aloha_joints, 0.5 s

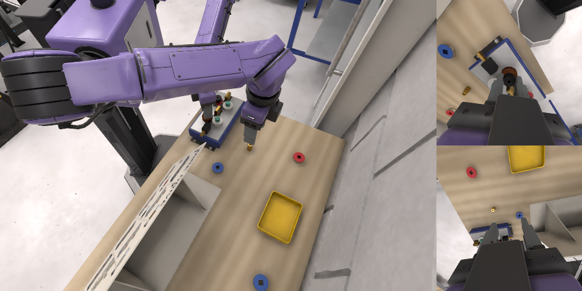R joints 151 40 32 99 -21 -93 80, 499 -272 1063, 0 0 -100, -36 -93 0, 51. L joints 107 0 76 101 79 87 94, 340 -105 916, 0 0 -100, -39 92 0, 26. Torso joints 721. Base. Camera 461 -618 1549, -9 51 -85, 99 13 -2
[1.868, 0.002, 1.321, 1.768, 1.378, 1.521, 1.644, 0.28, 2.638, 0.707, 0.554, 1.734, -0.375, -1.615, 1.390, 0.54, 0.721, 0.000, 0.000, 0.000]

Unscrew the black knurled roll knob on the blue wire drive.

[1.815, 0.009, 1.359, 1.765, 1.306, 1.584, 2.701, 0.00, 2.639, 0.709, 0.553, 1.736, -0.376, -1.615, 1.390, 0.54, 0.722, 0.000, 0.000, 0.000]
